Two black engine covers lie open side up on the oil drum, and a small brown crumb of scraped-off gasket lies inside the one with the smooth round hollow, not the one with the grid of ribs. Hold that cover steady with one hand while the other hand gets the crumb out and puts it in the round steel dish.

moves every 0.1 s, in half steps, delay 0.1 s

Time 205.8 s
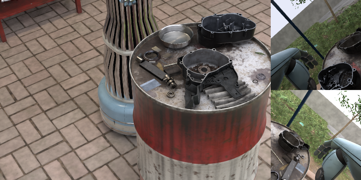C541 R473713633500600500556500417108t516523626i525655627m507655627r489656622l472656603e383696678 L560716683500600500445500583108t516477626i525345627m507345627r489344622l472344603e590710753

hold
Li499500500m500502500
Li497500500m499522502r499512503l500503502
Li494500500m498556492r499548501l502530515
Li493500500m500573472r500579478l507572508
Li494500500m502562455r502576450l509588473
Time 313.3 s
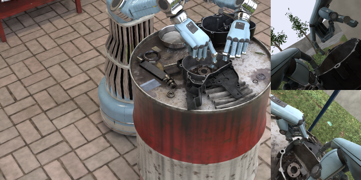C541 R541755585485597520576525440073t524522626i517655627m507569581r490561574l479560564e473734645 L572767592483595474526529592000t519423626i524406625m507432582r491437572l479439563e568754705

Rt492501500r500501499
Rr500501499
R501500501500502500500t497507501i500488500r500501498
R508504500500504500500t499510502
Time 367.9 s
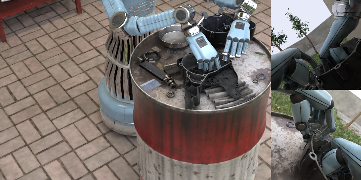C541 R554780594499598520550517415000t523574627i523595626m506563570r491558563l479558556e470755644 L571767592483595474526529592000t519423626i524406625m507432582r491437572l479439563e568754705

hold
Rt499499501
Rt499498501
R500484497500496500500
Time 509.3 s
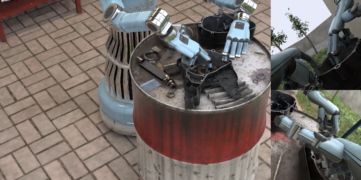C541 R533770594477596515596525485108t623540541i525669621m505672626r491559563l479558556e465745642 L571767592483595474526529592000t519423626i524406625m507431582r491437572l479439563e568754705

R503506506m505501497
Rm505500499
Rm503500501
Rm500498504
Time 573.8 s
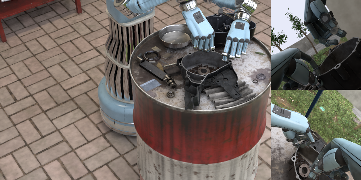C541 R546752596481594529557534426000t518573627i518600628m507569582r491563572l480561563e477731647 L571767592483595474526529592000t519423626i524406625m507431582r491437572l479439563e568754705

Rt499499500i500498500m501500500r499500500l500500499
Rt498500499
Rt498500500
Rt498504499i500497499m500501499
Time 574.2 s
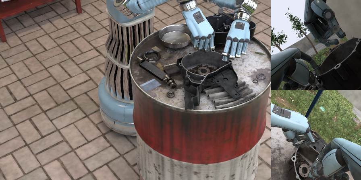C541 R546752596481594529557534426000t518575627i518599628m507568582r490563571l479561562e477731647 L571767592483595474526529592000t519423626i524406625m507431582r491437572l479439563e568754705

Rt498508497i501490497m500500497r500500497l501500498
Rt498503499i500499499m500500499r500500501l501500500
Rt498504499i500495499m500499498r500500498l501500499
Rt498500501i499504502m500499500r500500502l501500501
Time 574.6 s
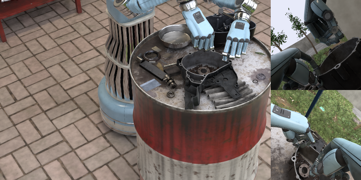C541 R546752596481594529557534426000t518579626i518595626m507570581r490563571l479561562e477731647 L571767592483595474526529592000t519423626i524406625m507431582r491437572l479439563e568754705

Ri499503501m500499500
hold
Rt504494501m498500504r500498495l501498496
Rt507487502m498503507
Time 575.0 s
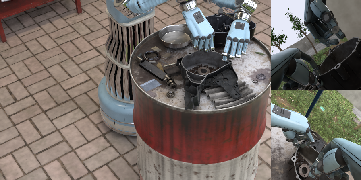C541 R546752596481594529557534426000t520574628i518599627m506570583r491562569l479560560e477731647 L571767592483595474526529592000t519423626i524406625m507431582r491437572l479439563e568754705

Rt506478503r500498494l501498496
Rt507483503m499504507r500498495l501498497
Rt507483501m499504507r500498496
Rt507483500m499505507
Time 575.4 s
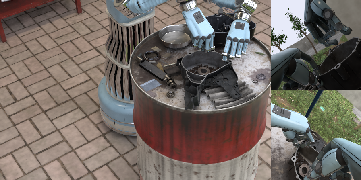C541 R546752596481594529557534426018t529553631i518602628m505572591r491559564l479558556e477731647 L571767592483595474526529592000t519423626i524406625m507431582r491437572l479439563e568754705

Rt507483499m500505507
Rt507483498m500505507r499500499
Rt507483497m500506507
Rt508483496m500506507
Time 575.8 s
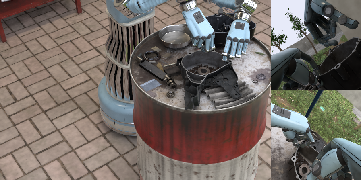C541 R546752596481594529557534426041t538531628i518603628m505574597r491558564l479558556e477731647 L571767592483595474526529592000t519423626i524406625m507431582r491437572l479439563e568754705

Rt508485495m500506507
Rt508493496m500506507
Rt509496497m500507507
Rt508495496m500507507
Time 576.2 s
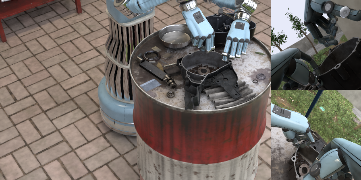C541 R546752596481594529557534426052t547521624i518601627m506579604r491558564l479558556e477731647 L571767592483595474526529592000t519423626i524406625m507431582r491437572l479439563e568754705

Rt508494495m500508506
Rt508496496m500508506
Rt508496495m500507506
Rt508498496m500506505
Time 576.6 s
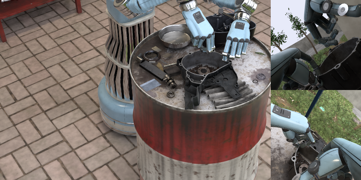C541 R546752596481594529557534426060t557517619i518601628m505585611r491558564l479558556e477731647 L571767592483595474526529592000t519423626i524406625m507431582r491437572l479439563e568754705

Rt508498496m501505505
Rt508500496m501505505
Rt508500496
Rt508499495m501505504
